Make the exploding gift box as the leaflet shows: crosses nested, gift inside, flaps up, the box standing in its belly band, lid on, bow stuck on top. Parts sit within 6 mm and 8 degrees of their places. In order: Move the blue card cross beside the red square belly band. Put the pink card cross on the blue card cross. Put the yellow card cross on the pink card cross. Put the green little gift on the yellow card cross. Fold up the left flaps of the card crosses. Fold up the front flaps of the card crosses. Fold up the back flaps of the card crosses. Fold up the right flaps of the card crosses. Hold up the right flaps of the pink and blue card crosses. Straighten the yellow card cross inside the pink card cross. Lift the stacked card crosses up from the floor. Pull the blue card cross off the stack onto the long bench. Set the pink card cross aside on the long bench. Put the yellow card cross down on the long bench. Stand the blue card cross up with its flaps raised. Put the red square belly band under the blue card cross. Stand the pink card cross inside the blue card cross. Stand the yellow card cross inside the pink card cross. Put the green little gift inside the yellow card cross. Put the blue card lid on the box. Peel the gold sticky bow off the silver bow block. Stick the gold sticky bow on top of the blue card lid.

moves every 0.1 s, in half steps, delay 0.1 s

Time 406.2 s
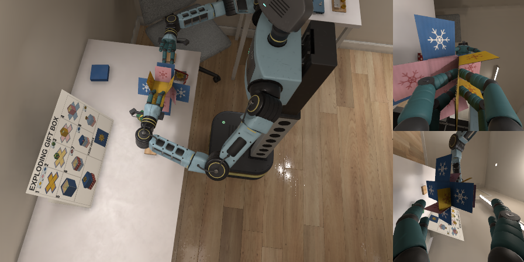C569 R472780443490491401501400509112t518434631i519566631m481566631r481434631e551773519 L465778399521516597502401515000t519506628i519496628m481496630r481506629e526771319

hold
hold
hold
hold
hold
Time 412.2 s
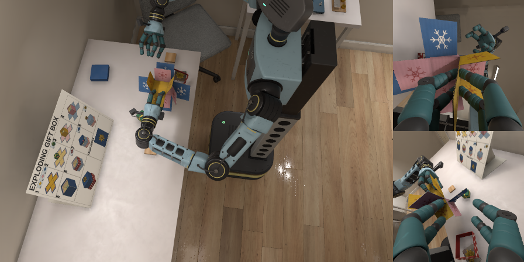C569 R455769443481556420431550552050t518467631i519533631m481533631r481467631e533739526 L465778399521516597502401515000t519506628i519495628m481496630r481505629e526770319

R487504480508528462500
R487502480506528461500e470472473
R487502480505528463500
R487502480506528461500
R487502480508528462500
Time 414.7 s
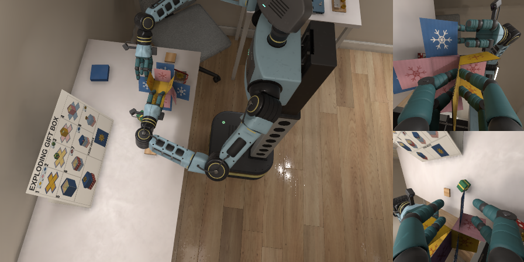C569 R448780423492576436508565576050t518467631i519533631m481533631r481467631e515730503 L465779399521515597502401515000t519506628i519495628m481496630r481505629e526771319

hold
hold
hold
hold
hold
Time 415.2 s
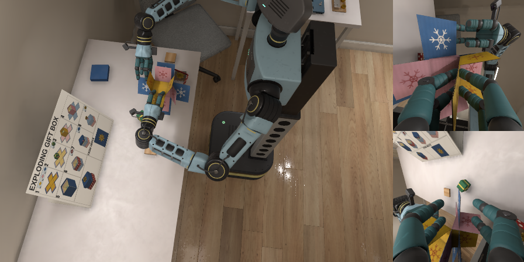C569 R448780423492576436508565576050t518467631i519533631m481533631r481467631e515730503 L465778399521515597502401515000t519506628i519495628m481496630r481505629e526771319

hold
Li500528479m500535472r500467473
hold
hold
hold
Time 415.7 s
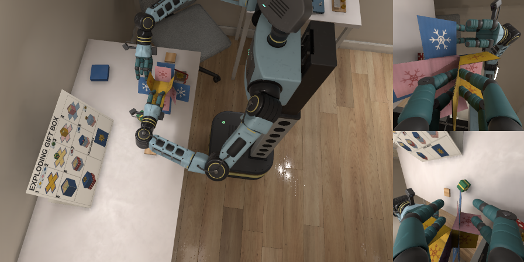C569 R448780423492576436508565576050t518467631i519533631m481533631r481467631e515730503 L465778399521515597502401515000t519506628i519496628m481496630r481505629e526771319

hold
hold
hold
hold
R503504499
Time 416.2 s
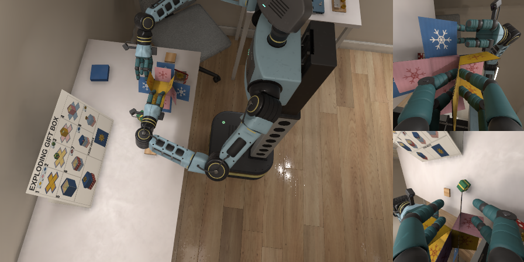C569 R448780423492576436508565576050t518467631i519533631m481533631r481467631e515730503 L465779399521515597502401515000t519506628i519496628m481496630r481505629e526771319

R502510494
R500518488
R499524483
R499528480
R500530478
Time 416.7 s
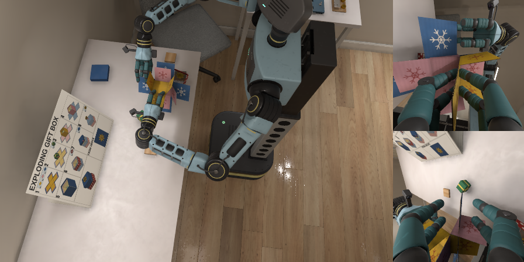C569 R448783421492576436508565576050t518467631i519533631m481533631r481467631e514731501 L465778399521515597502401515000t519506628i519496628m481496630r481505629e526771319

R500528481
R502524482
R502518487
R501512491
hold
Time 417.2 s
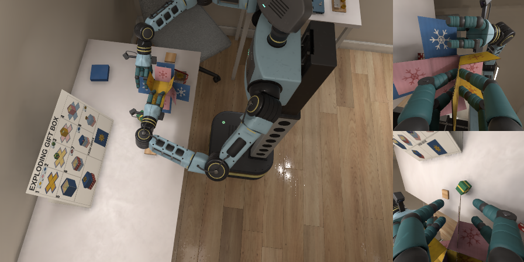C569 R447788417492576436508565576050t518467631i519533631m481533631r481467631e513734498 L465779399521515597502401515000t519506628i519496628m481496630r481505629e526771319

hold
hold
R503500502
hold
hold
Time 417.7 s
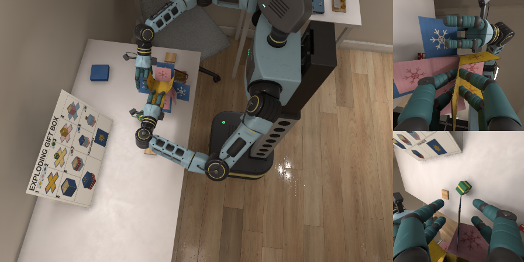C569 R447789417492576436508565576050t518467631i519533631m481533631r481467631e513735497 L465779399521515597502401515000t519506628i519496628m481496630r481505629e526771319

hold
Rt500505500i500495500m500495500r500504500
Rr500505500
Rt500505500i500495500m500495500
Rt500505500i500495500m500495500r500505500
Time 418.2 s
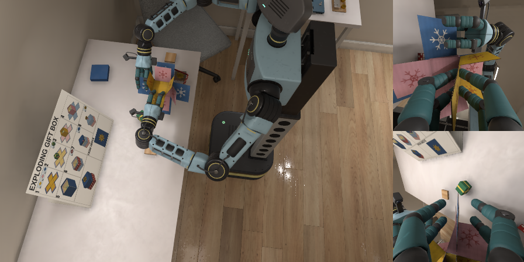C569 R447789417492576436508565576042t518471631i519530631m481529631r481471631e513735497 L465779399521515597502401515000t519506628i519496628m481496630r481505629e526771319

Rt500505500i500495500m500495500r500505500
Rt500505500i500494500m500495500 Lr500467474
Rt500505500i500494500m500495500r500505500
Rt500505500i500494500m500495500r500504500
Rt500505500i500494500m500495500r500504500
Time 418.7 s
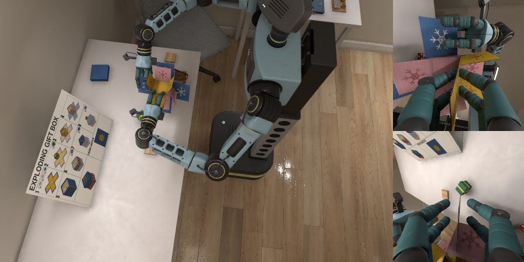C569 R447789417492576436508565576027t518479631i519522631m481522631r481477631e513735497 L465779399521515597502401515000t519506628i519496628m481496630r481505629e526771319

Rt500505500i500494500m500495500r500504500
Rt500505500i500494500m500495500r500504500
Rt500505500i500494500m500495500r500504500
Rt500505500i500494500m500495500r500504500
Rt500505500i500494500m500495500r500504500
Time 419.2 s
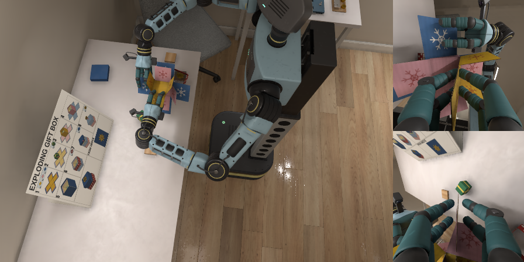C569 R447789417492576436508565576011t518486631i519514631m481515631r481482631e513735497 L465779399521515597502401515000t519505628i519496628m481496630r481505629e526771319

Rt500505500i500494500m500495500r500504500
Rt500505500i500494500m500495500r500504500
Rt501500500i500500499m500495500r500504500
R503498499t500499500i500500499m500495500r500504500 L503498502
Rt500501500i500497499m500499500r500500501
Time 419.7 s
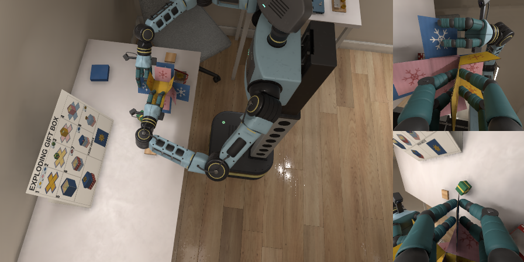C569 R447789417492576436508565576001t519491631i519508631m481508631r481488631e513735497 L465779399521515597502401515000t519506628i519495628m481496630r481505629e526771319

Rt500509496i500487495m500491495r500509496
Rt500515493i500478489m500481489r500519490
Rt500519490i500472483m500475484r500525485
Rm500478486r500522487
Rt500517491
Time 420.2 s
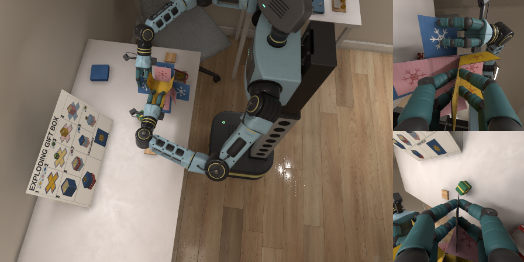C569 R447789417492576436508565576000t519494630i519505630m481504629r481493629e513735497 L465778399521515597502401515000t519506628i519495628m481496630r481505629e526771318

Li500529478m500536471r500468475
hold
hold
hold
hold
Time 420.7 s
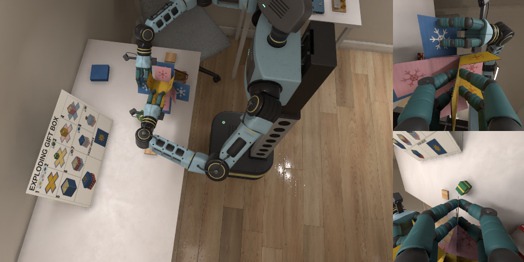C569 R447789417492576436508565576000t519494630i519505631m481504629r481493629e513735497 L465778399521515597502401515000t519506628i519495628m481496631r481505629e526771319

hold
Ri500473482
hold
hold
hold
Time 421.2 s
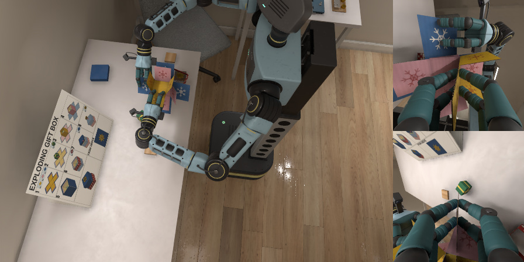C569 R447789417492576436508565576000t519494630i519505631m481504629r481493629e513735497 L465778399521515597502401515000t519506628i519495628m481496631r481506629e526771319

R503498502503500499500
R503498502507500500500
R504498505513500499500
R503496507520500499500i500473481m500479487r500521488
R503496507523500498500
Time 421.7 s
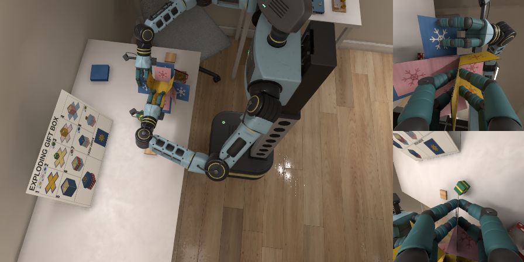C569 R447789417492579439509561579000t519494630i519505631m481504629r481492629e513734496 L465778399521515597502401515000t519506628i519495628m481496631r481506629e526771319

R505496508525500498500
R505496508527500499500
R506496506528500497500
R503496507528500497500
R503496507527500496500e492474457
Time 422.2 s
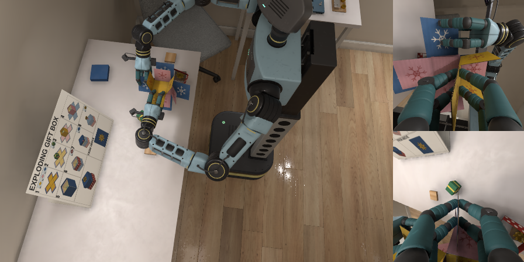C569 R448789419494589455510546588000t519494630i519505630m481503629r481492629e511729491 L465778399521515597502401515000t519506628i519495628m481496631r481506629e526771319

R503496507525500498500i500473481m500480488
R503496507523500498500
R503498507517500499500
R504498505513500499500
hold
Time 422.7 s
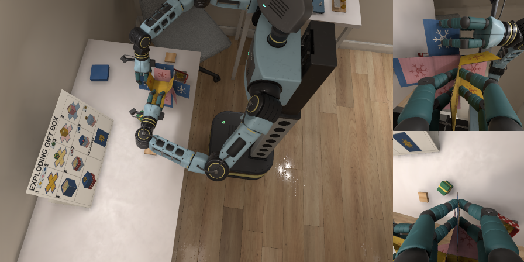C569 R448789420496595469511531595000t519494630i519505630m481504629r481492629e510724484 L465778399521515597502401515000t519506628i519495628m481495631r481506629e526771319

hold
hold
hold
hold
hold
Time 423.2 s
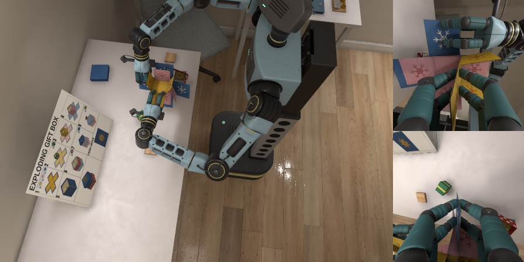C569 R448788420496596472511529595000t519494630i519505630m481503629r481492629e510723483 L465778399521515597502401515000t519506628i519495629m481495631r481506629e526771319

Ri500472480m500481488
hold
hold
Lt500483491i500530477m500536470r500468476
hold
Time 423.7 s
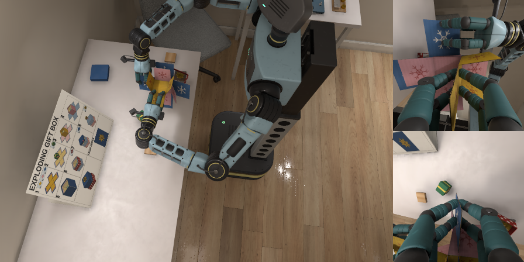C569 R448788419496596471511529595000t519494630i519505630m481503629r481492629e510723483 L465779399521515597502401515000t519505628i519495629m481495631r481506629e526771319

hold
hold
R502498504
R504498505
R503500507
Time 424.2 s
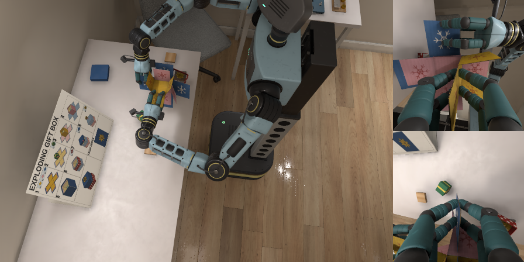C569 R448788420496596472511529595000t519494630i519505630m481503629r481492629e510723483 L465778399521515597502401515000t519505628i519495629m481495631r481506629e526771319

R503500507
Rm501482490 Li500531475
hold
hold
R505500503
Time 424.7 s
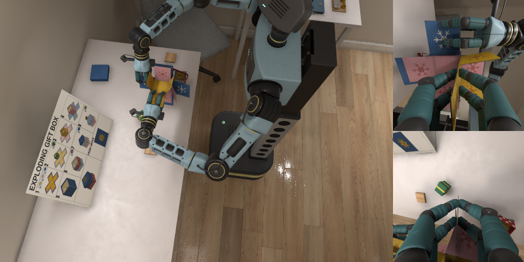C569 R448789421496596472511529595000t519494630i519505630m481503629r481492629e510724483 L465778399521515597502401515000t519505628i519495629m481495631r481506629e526771319

R504500505
hold
hold
hold
R504500505
